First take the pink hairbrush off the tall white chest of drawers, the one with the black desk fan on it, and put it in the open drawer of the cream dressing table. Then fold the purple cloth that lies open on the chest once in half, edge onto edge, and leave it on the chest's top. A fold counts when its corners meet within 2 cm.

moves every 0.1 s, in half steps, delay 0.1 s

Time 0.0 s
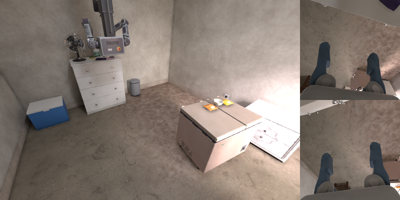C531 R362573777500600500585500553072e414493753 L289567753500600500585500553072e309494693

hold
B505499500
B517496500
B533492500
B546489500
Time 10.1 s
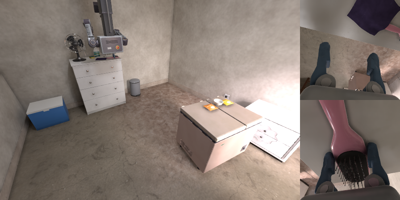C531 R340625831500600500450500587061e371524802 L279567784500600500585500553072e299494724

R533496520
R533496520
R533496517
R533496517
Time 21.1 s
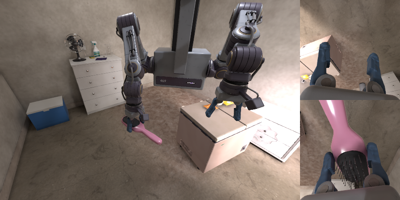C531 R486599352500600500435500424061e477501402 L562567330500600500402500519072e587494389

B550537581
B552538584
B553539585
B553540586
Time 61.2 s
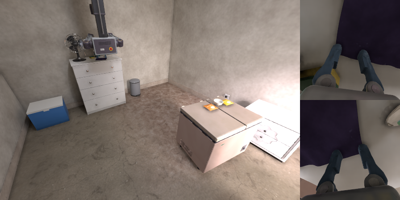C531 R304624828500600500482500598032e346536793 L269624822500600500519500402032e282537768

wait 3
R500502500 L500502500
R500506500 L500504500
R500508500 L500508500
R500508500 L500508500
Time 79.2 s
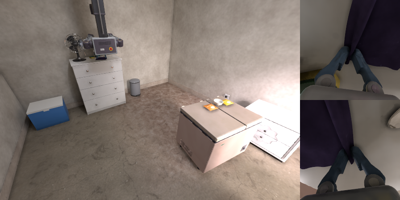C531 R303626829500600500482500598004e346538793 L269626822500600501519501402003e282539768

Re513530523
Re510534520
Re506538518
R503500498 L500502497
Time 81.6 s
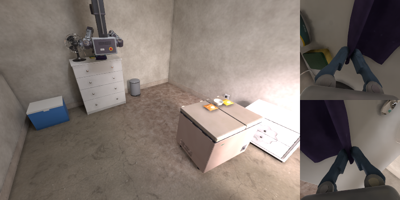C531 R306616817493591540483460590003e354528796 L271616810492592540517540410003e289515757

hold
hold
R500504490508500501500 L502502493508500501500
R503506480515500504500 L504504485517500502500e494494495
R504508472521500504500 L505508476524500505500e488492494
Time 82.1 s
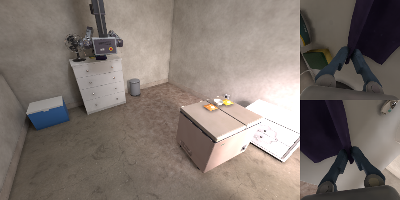C531 R306616817493591542483458589003e354529796 L271616810492591541517542411003e289515757

R505510471524500505500 L503510475524500505500
R503512475524500505500e472514483 L502510476524500505500e482500499
R502514476521500504500 L502512476521500504500e480504503
R501516479520500503500e476528491 L503516478520500503500
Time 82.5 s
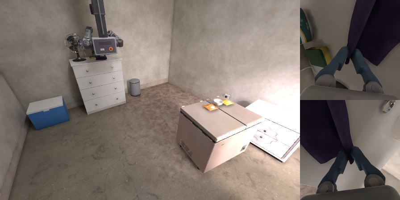C531 R307617812490584553485446583003e350529793 L272618806490584553516554417003e287514756

R500516480520500503500 L504518479518500504500e477516510
R501518484517500502500 L503520480515500504500
R502516486515500504500 L504520482515500504500e474520512
R501512492
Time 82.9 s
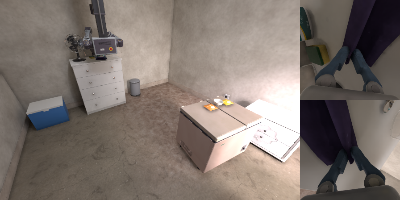C531 R307620809489579561485438577003e345533791 L272620803489579561515562423003e284516757

R501506494 L502508493
hold
hold
hold
hold
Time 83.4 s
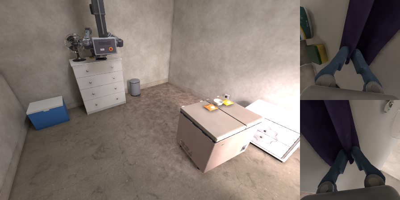C531 R307621808488577563486436575003e343535789 L273622802488576563514565425003e281518758

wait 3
R500500500500500500519 L500498500500500500519e492498499
R502498499 L499496498
Le485496496
hold
hold
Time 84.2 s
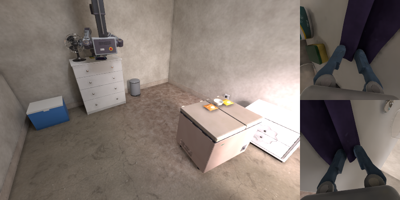C531 R307621808488577563486436575020e343535789 L272621801488576563514565425022e280518758

hold
hold
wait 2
R501500494 L501500494
R503500488 L500500487
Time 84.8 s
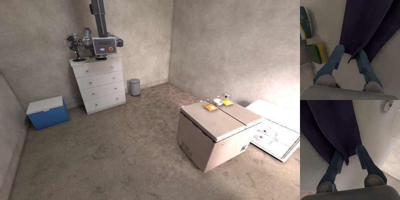C531 R307621808488577563486436575022e343535789 L272621801488576563514565425022e279518758

R505500481e496504498 L503500480
R506498478 L503500478
R505498474497500500500 L505498476497500500500
R504496472 L506498475
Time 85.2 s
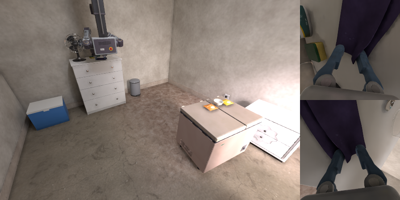C531 R308621805488577563486436575022e343535789 L273621798488576563514565425022e279517758

R503496470493500498500 L505496474492500499500
R502494473490500497500 L504494472490500497500
R503488475486500498500 L505488474486500498500
R503482475483500498500 L505482476483500498500
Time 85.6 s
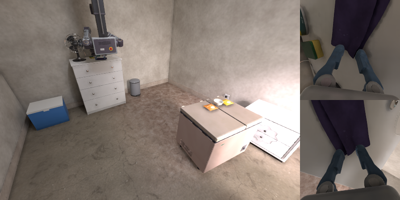C531 R308620801489579560485439578022e342534788 L274621794489579560515561422022e280515756

R505472476479500496500 L504474479479500496500
R505464481474500495500 L503466480474500495500
R502456486467500493500 L504458485467500493500
R502450489461500492500 L504450489461500492500
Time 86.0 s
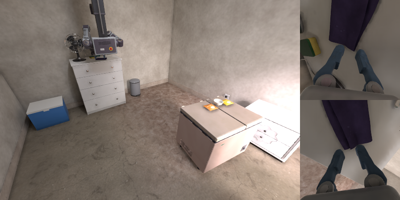C531 R309615797490586550484449584022e346530790 L274616790490586550516551416022e280510752

R500446493458500491500e559458521 L502444493458500491500
R499446496460500493500 L499440496458500491500
R498458497469500496500 L499456498470500493500
L500474500482500496500
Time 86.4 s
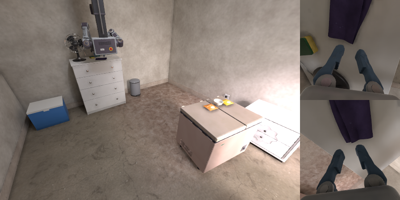C531 R309607796495595531483469593022e355524794 L274608789494595531518531407022e282503743

L500490500
R500498500
hold
hold
hold
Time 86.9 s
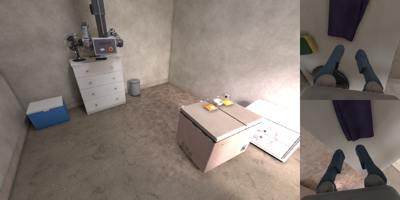C531 R309605796495597526482474595022e358522795 L274605789495597526518526405022e282501741

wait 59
R500482500490500497540 L500484500492500499540
R501464502479500496540 L500468500480500497540
R501448504474500495540 L501452504474500495540
R502444509471500495540 L502448509470500493540
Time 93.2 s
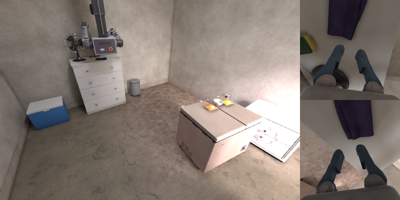C531 R309602796496598520482480596029e359522795 L274603789496598520518521404027e282501740

R500446510468500494538 L500446510470500493540
R498452511471500495500 L498452511471500495500
R499466508478500497500 L497466510478500497500
R498482504
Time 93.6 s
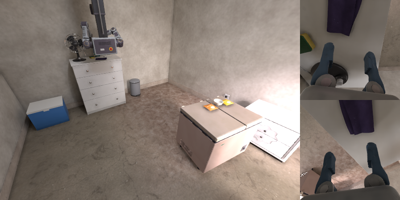C531 R309594797499600504482496598065e363519796 L274594791499600504519504402063e283500739

L498494501
hold
hold
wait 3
B496500500
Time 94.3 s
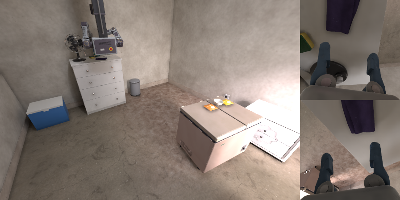C531 R309592798500600500482500598072e364519796 L274593791500600500519500402072e283501740

B486500500
B472500501
B457500501
B446500501
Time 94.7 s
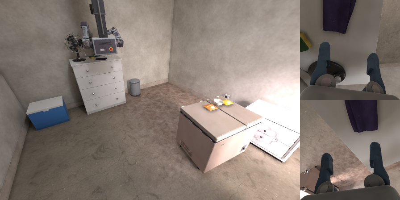C531 R311592793500600500482500598072e366519791 L276593787500600500519500402072e285501735

B439500501
B437500501
B438500501
B444500501
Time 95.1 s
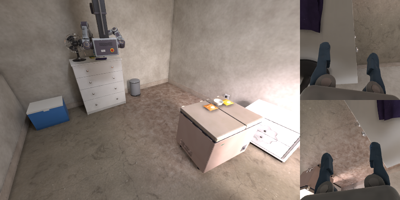C531 R320592771500600500481500598072e375519769 L285593764500600500519500402072e294501713

B454500501
B467500501
B481500501
hold
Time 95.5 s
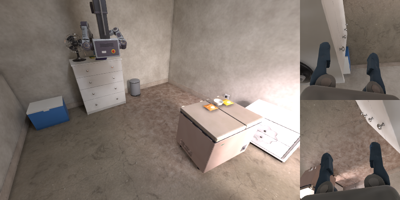C531 R328592752500600500481500598072e383519751 L293593745500600500520500402072e302500694

hold
hold
hold
hold
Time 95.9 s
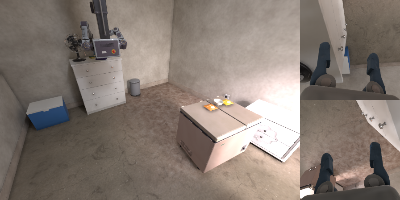C531 R328592751499600500481500598072e383519750 L294593745500600500520500402072e302501693

hold
hold
hold
hold
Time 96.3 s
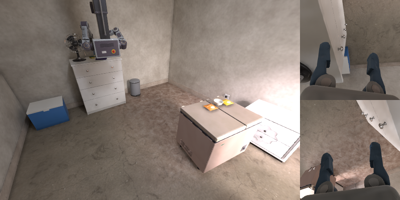C531 R328592751500600500481500598072e383519750 L294593744500600500520500402072e302501693

hold
hold
hold
hold
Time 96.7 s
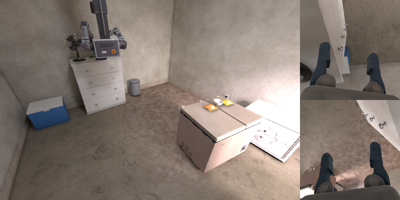C531 R329592751500600500481500598072e383519750 L294593744500600500520500402072e303501693

done
